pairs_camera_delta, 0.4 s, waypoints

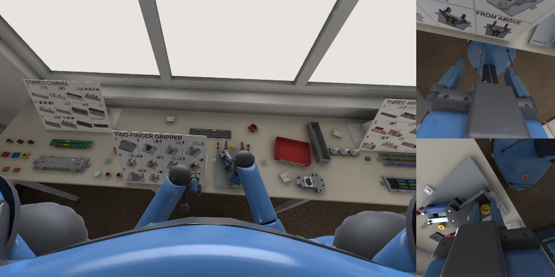R 134 195 829, 0 51 86, -48 75 -45, 23. L -92 239 760, 0 52 86, 100 6 -4, 94. Base. Camera 886, 0 -51 -86

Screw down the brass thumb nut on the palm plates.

R: position x=+1 y=+0 z=+0 rotation rx=+0.0 ry=+14.2 rz=+23.6 grip=+14 | L: position x=+1 y=+0 z=+0 rotation rx=+0.1 ry=+0.2 rz=+0.5 | base forward=+0 left=+0 turn_left=+0.0
